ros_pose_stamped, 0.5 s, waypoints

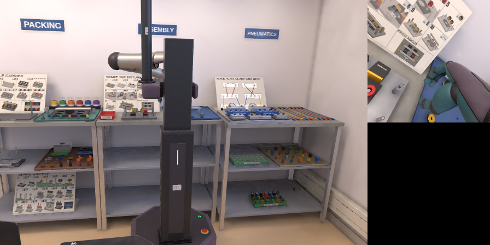R 499 48 112, 8 1 -100, 100 1 8, 32, tips 15 24 125, 23 70 126, 6 70 125, -10 40 66, -21 39 60. Base. Camera -1489 186 472, 96 -15 -25, -15 -99 3
pose: {position: {x: 0.4992, y: 0.0481, z: 0.1121}, orientation: {x: 0.704, y: 0.709, z: 0.029, w: 0.024}}
gripper: {position: 0.0316}
thumb: {thumb_x: 0.0150, thumb_y: 0.0236, thumb_z: 0.1247}
index: {index_x: 0.0233, index_y: 0.0703, index_z: 0.1259}
middle: {middle_x: 0.0065, middle_y: 0.0701, middle_z: 0.1252}
ring: {ring_x: -0.0098, ring_y: 0.0404, ring_z: 0.0658}
little: {little_x: -0.0210, little_y: 0.0386, little_z: 0.0600}
base: {forward: 0.0000, left: 0.0000, turn_left: 0.000}

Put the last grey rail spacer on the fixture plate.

pose: {position: {x: 0.5198, y: -0.1579, z: 0.1150}, orientation: {x: 0.705, y: 0.709, z: 0.011, w: 0.007}}
gripper: {position: 0.0317}
thumb: {thumb_x: 0.0151, thumb_y: 0.0235, thumb_z: 0.1246}
index: {index_x: 0.0233, index_y: 0.0703, index_z: 0.1258}
middle: {middle_x: 0.0064, middle_y: 0.0702, middle_z: 0.1252}
ring: {ring_x: -0.0099, ring_y: 0.0413, ring_z: 0.0649}
little: {little_x: -0.0207, little_y: 0.0386, little_z: 0.0600}
